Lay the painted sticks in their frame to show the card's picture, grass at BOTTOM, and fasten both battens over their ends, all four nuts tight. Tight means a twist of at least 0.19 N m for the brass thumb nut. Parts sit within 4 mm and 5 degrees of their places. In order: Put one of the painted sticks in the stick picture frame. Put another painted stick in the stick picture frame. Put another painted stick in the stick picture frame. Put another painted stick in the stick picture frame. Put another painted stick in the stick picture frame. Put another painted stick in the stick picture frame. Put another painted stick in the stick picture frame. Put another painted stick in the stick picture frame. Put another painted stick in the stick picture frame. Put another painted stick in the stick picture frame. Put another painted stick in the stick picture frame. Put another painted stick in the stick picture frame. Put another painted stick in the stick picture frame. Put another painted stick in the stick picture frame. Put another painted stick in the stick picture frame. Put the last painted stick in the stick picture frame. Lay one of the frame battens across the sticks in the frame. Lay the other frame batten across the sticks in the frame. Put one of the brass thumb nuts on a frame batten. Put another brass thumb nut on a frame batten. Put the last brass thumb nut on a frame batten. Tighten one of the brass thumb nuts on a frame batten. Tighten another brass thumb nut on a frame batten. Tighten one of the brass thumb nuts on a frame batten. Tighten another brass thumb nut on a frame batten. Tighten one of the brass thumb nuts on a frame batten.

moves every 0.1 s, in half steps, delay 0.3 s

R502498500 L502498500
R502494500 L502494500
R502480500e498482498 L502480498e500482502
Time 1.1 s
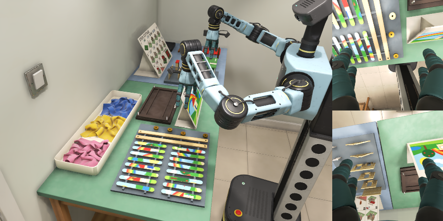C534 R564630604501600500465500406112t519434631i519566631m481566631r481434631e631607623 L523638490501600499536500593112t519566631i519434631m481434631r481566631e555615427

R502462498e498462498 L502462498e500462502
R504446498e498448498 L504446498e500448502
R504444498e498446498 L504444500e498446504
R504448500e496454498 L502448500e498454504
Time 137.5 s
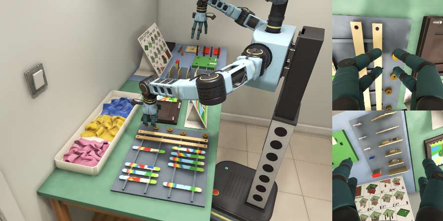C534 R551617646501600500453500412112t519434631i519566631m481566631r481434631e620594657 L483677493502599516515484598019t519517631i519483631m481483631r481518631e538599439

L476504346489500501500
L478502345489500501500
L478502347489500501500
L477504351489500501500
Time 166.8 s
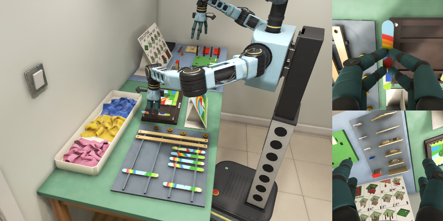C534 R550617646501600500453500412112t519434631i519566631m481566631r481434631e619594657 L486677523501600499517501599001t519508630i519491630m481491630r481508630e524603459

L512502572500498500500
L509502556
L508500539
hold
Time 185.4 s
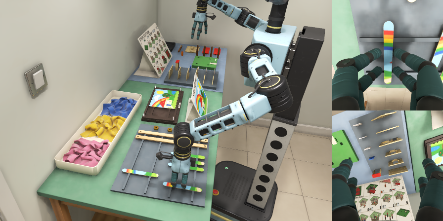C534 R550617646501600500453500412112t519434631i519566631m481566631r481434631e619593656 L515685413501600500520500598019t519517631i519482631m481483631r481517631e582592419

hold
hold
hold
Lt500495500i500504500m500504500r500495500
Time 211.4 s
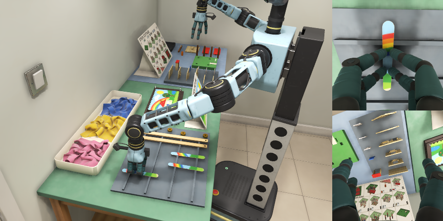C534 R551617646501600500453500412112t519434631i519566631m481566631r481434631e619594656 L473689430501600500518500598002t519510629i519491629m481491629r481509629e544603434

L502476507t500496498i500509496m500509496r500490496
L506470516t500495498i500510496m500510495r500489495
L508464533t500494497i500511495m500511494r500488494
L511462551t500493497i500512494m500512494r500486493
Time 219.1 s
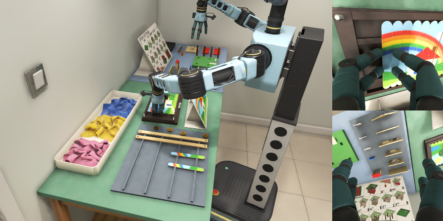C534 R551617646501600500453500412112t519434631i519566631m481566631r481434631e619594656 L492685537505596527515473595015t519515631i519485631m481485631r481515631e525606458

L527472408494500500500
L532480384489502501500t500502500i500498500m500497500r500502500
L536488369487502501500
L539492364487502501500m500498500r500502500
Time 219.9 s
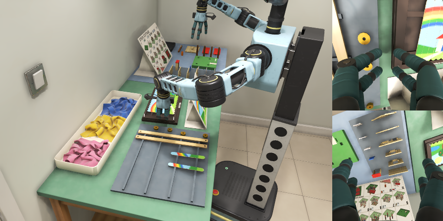C534 R551617646501600500453500412112t519434631i519566631m481566631r481434631e619594656 L499677509503598521516479596018t519517631i519483631m481483631r481517631e540601437

L542504354487502501500
L540506353487502501500
L541508356485502500500
L540506362485502500500e585488484
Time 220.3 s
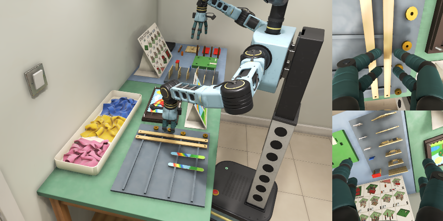C534 R551617646501600500453500412112t519434631i519566631m481566631r481434631e619594656 L507677483503599514518486597018t519517631i519483631m481483631r481517631e559599425

L537504380487502503500e571490492
L530504398487502503500e557490495
L523502423489502501500e535492499
L517500447492502500500e523498500
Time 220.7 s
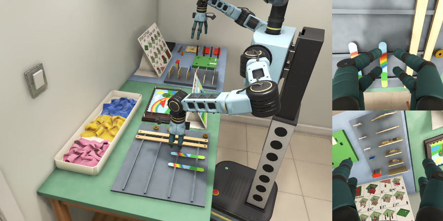C534 R551617646501600500453500412112t519434631i519566631m481566631r481434631e619594656 L514678457502600507519493598018t519517631i519483631m481483631r481517631e577596420

L510498472e513496499
Le502498501
hold
hold
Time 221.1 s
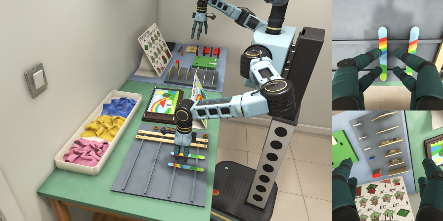C534 R551617646501600500453500412112t519434631i519566631m481566631r481434631e619594656 L518678442501600501520499598018t519517631i519483631m481483631r481517631e586595419

hold
L507520498
L512540495
L512548495
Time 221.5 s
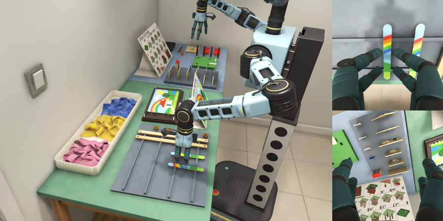C534 R550617646501600500453500412112t519434631i519566631m481566631r481434631e619594656 L518678440501600500521500598018t519517631i519483631m481483631r481517631e587595419

L509544498
L504534499
L502524499
hold
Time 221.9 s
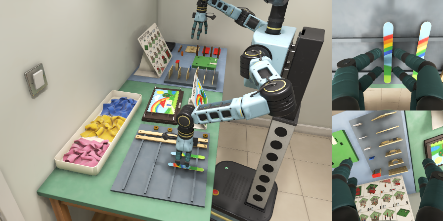C534 R550617646501600500453500412112t519434631i519566631m481566631r481434631e619594656 L519684439501600500521500598018t519517631i519483631m481483631r481517631e585595419

hold
hold
Lt500495500i500504500m500505500r500495500
hold
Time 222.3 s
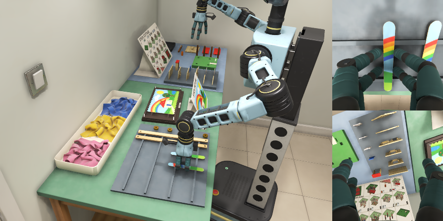C534 R550617646501600500453500412112t519434631i519566631m481566631r481434631e619594656 L520689439501600500521500598018t519517631i519483631m481483631r481517631e583595419

Lt500495500r500495500
Lt500499500i500501500m500499500r500499500
Lt500495498i500508497m500508497r500491496
L502494501
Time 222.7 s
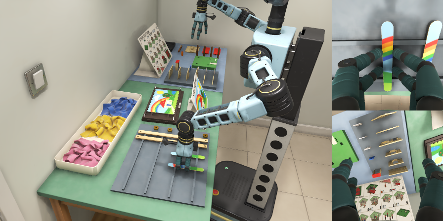C534 R550617646501600500453500412112t519434631i519566631m481566631r481434631e619594656 L520689439501600500521500598013t519514631i519485631m481485631r481515631e583595419

L501486502t500494498i500509497m500510497r500491497e506506500
L501478504r500494498
L499472510t500496499i500504499m500505498r500495499
L494466523t500502502i500497503m500498503r500503503
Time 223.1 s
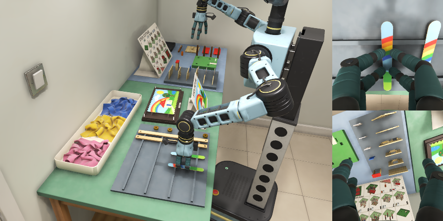C534 R550617646501600500453500412112t519434631i519566631m481566631r481434631e619594656 L520689439501600500521500598003t519510630i519490629m481491629r481508629e583595419

L488462538t500497499i500505499m500506498r500495498
L479462561t500502502i500497503m500498502r500503502
L472468579500498500500i500498501
L465476598t500502501
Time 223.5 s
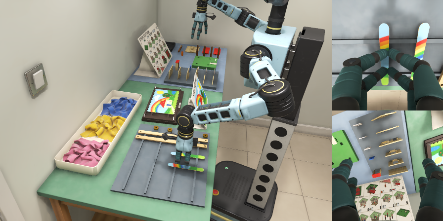C534 R551617646501600500453500412112t519434631i519566631m481566631r481434631e619594656 L519683442501600500521500598000t519508630i519492629m481492630r481507630e585595419

L460482609
L458486617
L457488621502498501500
L456492623
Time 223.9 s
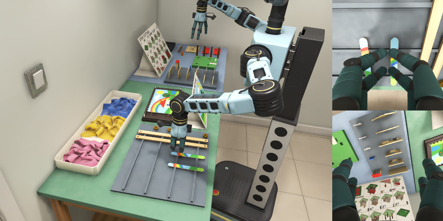C534 R550617646501600500453500412112t519434631i519566631m481566631r481434631e619594656 L513678457501600499520501598002t519509631i519491631m481491631r481509631e577596420

L456496623502498501500
L454498622
L455498620499498502500
L457500621e403508581
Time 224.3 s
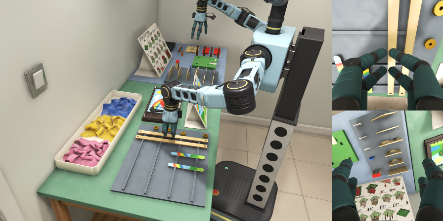C534 R550617646501600500453500412112t519434631i519566631m481566631r481434631e619594656 L504677479501600499519500598003t519509631i519490631m481491631r481509631e558598425

L459504619501498502500e412502588
L461502614501498502500e424500589
L463502606501498502500e437506586
L467500591501498502500
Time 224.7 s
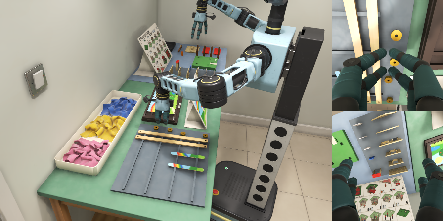C534 R550617646501600500453500412112t519434631i519566631m481566631r481434631e619594656 L496677501501600499518501598003t519509631i519490631m481491631r481509631e539601438

L473502576
L477502560
L482502545501498502500
L489500526
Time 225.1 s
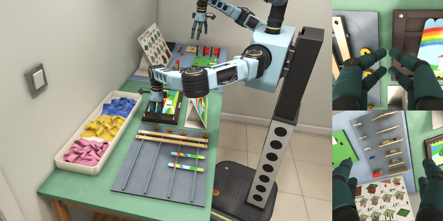C534 R550617646501600500453500412112t519434631i519566631m481566631r481434631e619594656 L489677519501600499516501599003t519509631i519490631m481491631r481509631e527602454

L497500510
hold
hold
hold
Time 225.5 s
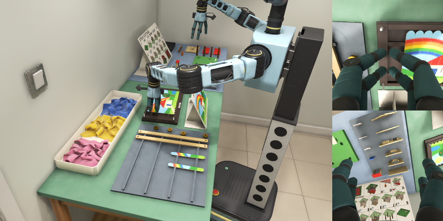C534 R550617646501600500453500412112t519434631i519566631m481566631r481434631e620594656 L485678527501600499515500599003t519509631i519490631m481491631r481509631e523603462

L506498487t500506500i500494500m500493500r500507500
L512496472t500508500i500492500m500491500r500508500
L520496449
L530496429
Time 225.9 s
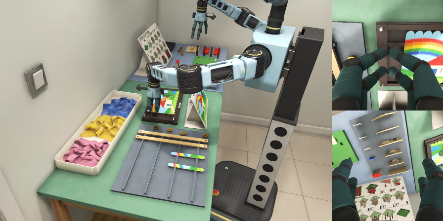C534 R551617646501600500453500412112t519434631i519566631m481566631r481434631e620594656 L486678527500600500515500599003t519510631i519490631m481491631r481509631e523603462

L539494403501502498500r500502500
L545494380
L549494366499502498500
L551496358498502499500
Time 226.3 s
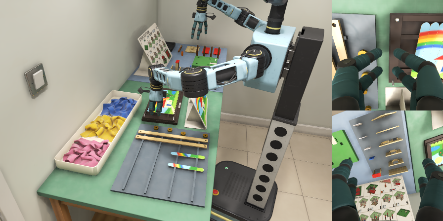C534 R551617646501600500453500412112t519434631i519566631m481566631r481434631e620594656 L489677517500600500516500599018t519517631i519483631m481483631r481517631e526602454

L554500355498504499500
L555502351
L557504352499502498500
L557504352499502498500e622488446
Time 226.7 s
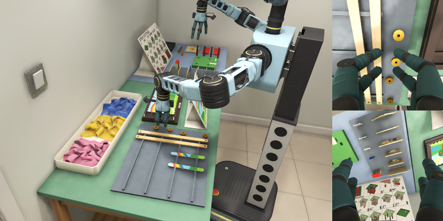C534 R551617646501600500453500412112t519434631i519566631m481566631r481434631e619594656 L498677493500600500517500599019t519517631i519483631m481482631r481517631e541601436

L554506355e617490459
L552506361499502498500e611490472
L546504376
L541502395498502499500
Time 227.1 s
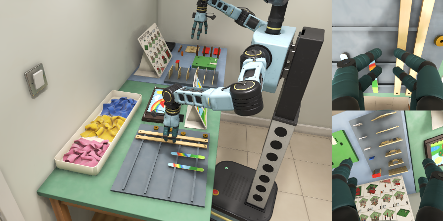C534 R551617646501600500453500412112t519434631i519566631m481566631r481434631e619594656 L508677466500600500519500598019t519517631i519483631m481482631r481517631e563598423

L532500422498502499500
L523498446
L514498471
hold
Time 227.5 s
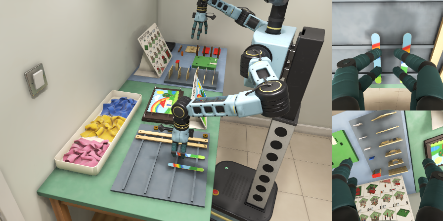C534 R551617646501600500453500412112t519434631i519566631m481566631r481434631e619594656 L516678445500600500520500598019t519517631i519483631m481482631r481517631e582596419

L503500497
hold
hold
L508518500
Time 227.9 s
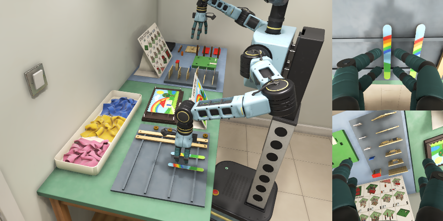C534 R550617646501600500453500412112t519434631i519566631m481566631r481434631e619594656 L518678440501600500521500598019t519517631i519483631m481482631r481517631e586594419

L513538499e496508499
L513548499
L510546501
L506536500
L504524499
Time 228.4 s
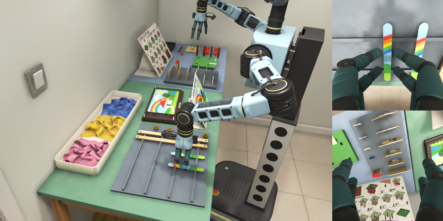C534 R551617646501600500453500412112t519434631i519566631m481566631r481434631e619594656 L519682439501600499521500598019t519517631i519483631m481482631r481517631e586595419

L502512499
hold
L502500501
hold
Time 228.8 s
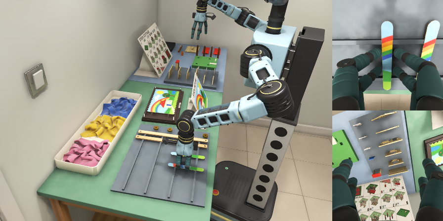C534 R550617646501600500453500412112t519434631i519566631m481566631r481434631e619593656 L520689439501600500521500598019t519517631i519483631m481482631r481517631e583596419

Lt500495500i500504500m500505500r500495500
hold
Lt500495500m500505500r500495500
Lt500499499i500501499m500502499r500498499
Lt500495498i500508497m500509497r500491497
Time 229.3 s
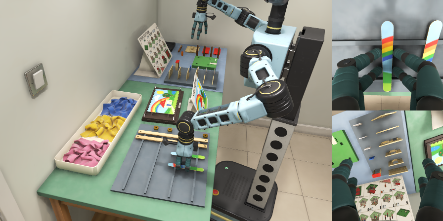C534 R550617646501600500453500412112t519434631i519566631m481566631r481434631e619593656 L520690439501600500521500598016t519515631i519484631m481484631r481516631e583596419

Lm500509496
Lt500494498i500509497m500510496
Li500507498m500508497r500492497
L502500499
L502492499t500497499i500505498m500506498r500494497
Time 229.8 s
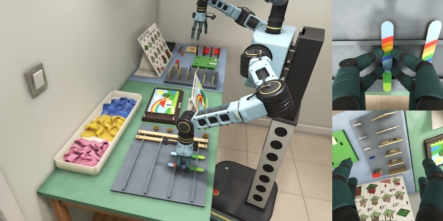C534 R551617646501600500453500412112t519434631i519566631m481566631r481434631e619593656 L520689439501600500521500598009t519512630i519487630m481487630r481512631e583596419

L502482499t500497499i500506498m500507498r500494498
L502472501t500497499i500507497m500508497r500493497
L504472501t500496498i500508497m500509496r500491496
Lt500495498i500509496m500510495r500490495
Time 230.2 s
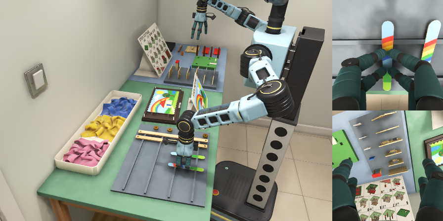C534 R550617646501600500453500412112t519434631i519566631m481566631r481434631e619594656 L520688439501600500521500598002t519509629i519491629m481491629r481508629e584596419

L502492501t500494498i500510496m500511495r500488495
Lt500493497i500512495m500512494r500487494
Lt500492496i500513494m500514493r500486493
Li500514493m500515493r500485492
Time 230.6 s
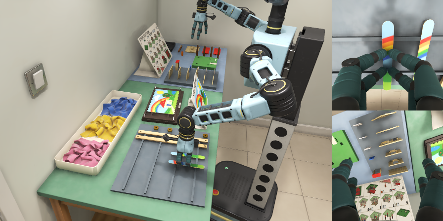C534 R551617646501600500453500412112t519434631i519566631m481566631r481434631e619593656 L520685439501600500521500598002t519509629i519491629m481491629r481509629e586595419

L501494504t500491495i500515492m500516492r500484491
L499486510t500490495i500516491m500517491r500483490
L494480521t500489495i500517491m500518490r500481490e498508499
L488478536i500519490m500520489r500480489
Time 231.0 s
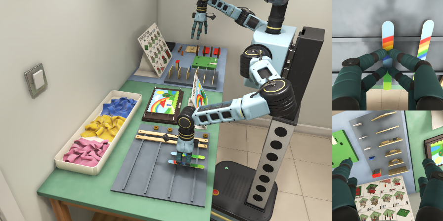C534 R550617646501600500453500412112t519434631i519566631m481566631r481434631e619593656 L520684439501600500521500598002t519509629i519491629m481491629r481508630e586595419

L480478557t500488494i500520489m500521488r500479488
L473478576
L466480592500498500500t500486493i500522488m500523487r500477487
L463482606
